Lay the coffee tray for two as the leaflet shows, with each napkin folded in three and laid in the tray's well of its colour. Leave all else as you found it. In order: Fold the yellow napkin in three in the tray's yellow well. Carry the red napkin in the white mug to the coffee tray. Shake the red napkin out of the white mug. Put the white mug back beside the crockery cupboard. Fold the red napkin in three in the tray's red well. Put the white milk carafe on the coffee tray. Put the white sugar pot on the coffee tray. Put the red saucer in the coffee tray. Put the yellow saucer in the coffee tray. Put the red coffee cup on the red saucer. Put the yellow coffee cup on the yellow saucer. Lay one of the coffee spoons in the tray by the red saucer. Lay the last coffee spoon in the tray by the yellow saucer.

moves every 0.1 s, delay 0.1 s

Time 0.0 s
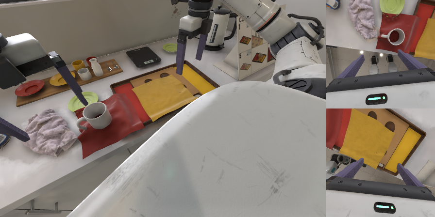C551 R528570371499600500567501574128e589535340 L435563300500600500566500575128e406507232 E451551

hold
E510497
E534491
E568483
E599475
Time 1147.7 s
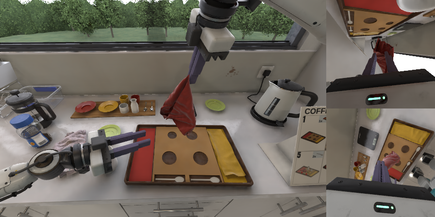C539 R525550341494594534521535409001e591518292 L488593318587518546453500588031e373568238 E497539

hold
hold
hold
hold
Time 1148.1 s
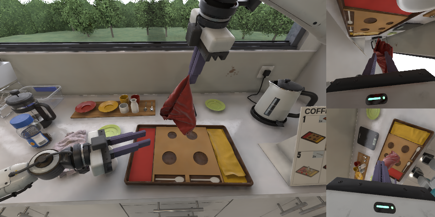C539 R525550341494594534521535409001e591518292 L488593318587518546453500588031e373568238 E497539

hold
hold
hold
hold
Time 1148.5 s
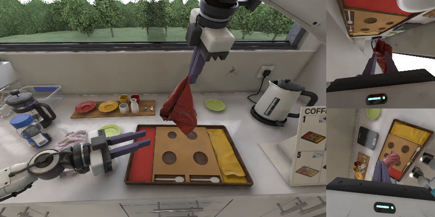C539 R525550341494594534521535409001e591518292 L488593318587518546453500588031e373568238 E497539

hold
hold
hold
hold
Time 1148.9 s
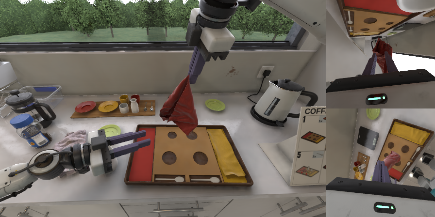C539 R525550341494594534521535409001e591518292 L488593318587518546453500588031e373568238 E497539

hold
hold
hold
hold
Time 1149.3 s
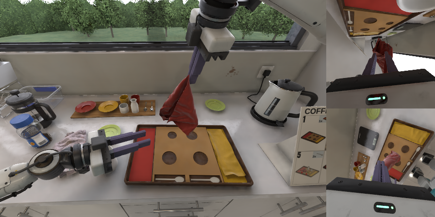C539 R525550341494594534521535409001e591518292 L488593318587518546453500588031e373568238 E497539

hold
hold
hold
hold
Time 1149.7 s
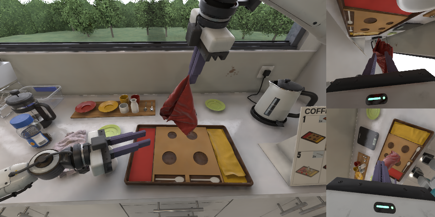C539 R525550341494594534521535409001e591518292 L488593318587518546453500588031e373568238 E497539

hold
hold
hold
hold
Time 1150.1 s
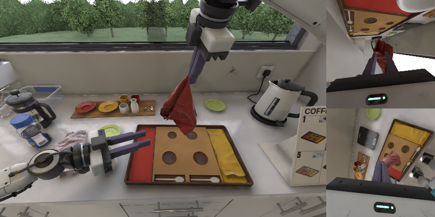C539 R525550341494594534521535409001e591518292 L488593318587518546453500588031e373568238 E497539

hold
hold
hold
hold
L501499502500502500500
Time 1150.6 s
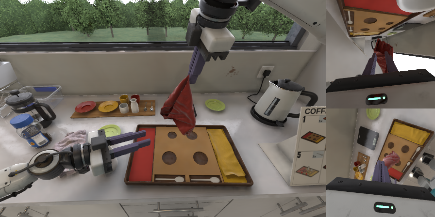C539 R525550341494594534521535409001e591518292 L488593318587518546453500588031e373568238 E497539

L503498505500503500500
L505496510500505500500
L508495513500507500495
L509495516500509501500
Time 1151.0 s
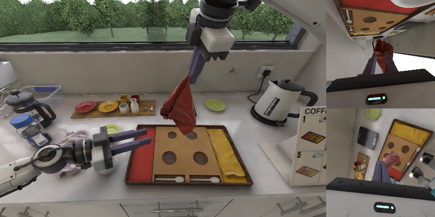C539 R524546346494594534521535409001e590515297 L489588327590518540459500591031e374567249 E497539

L509494517500509501500
L509494517500509501500
L509494516500509501496
L508494515500509501500
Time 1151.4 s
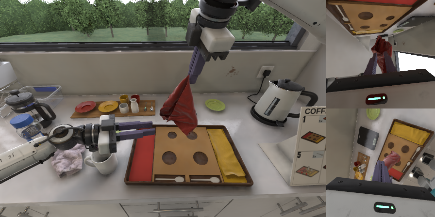C539 R525550341494594534521535409001e591518291 L494589328594519527472500596022e382572254 E497539

L508495514500508501500
L506497510500505501500
L504498507500503501500
hold
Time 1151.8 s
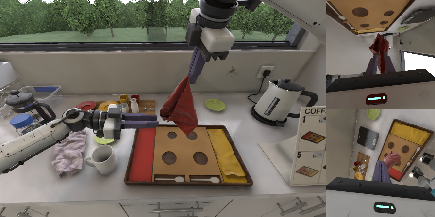C539 R525550341494594534521535409001e591518291 L497587333596520517483500598022e387572261 E497539

hold
hold
hold
hold
